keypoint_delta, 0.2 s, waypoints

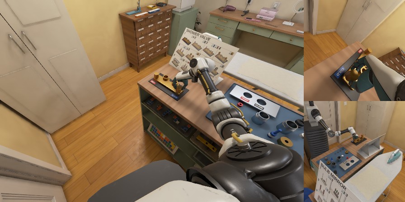R 181 575 585, 1 100 0, -87 1 49, 27, tips 14 26 124, 25 68 125, 6 67 125, -10 40 59, -21 40 53. Base. Head -25 50. Camera 642, 0 77 63, 100 0 0

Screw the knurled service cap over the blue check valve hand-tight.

R501499500466501492531500510t505529489i497483495m500484494r500501499l500501499 B500500500 E504499
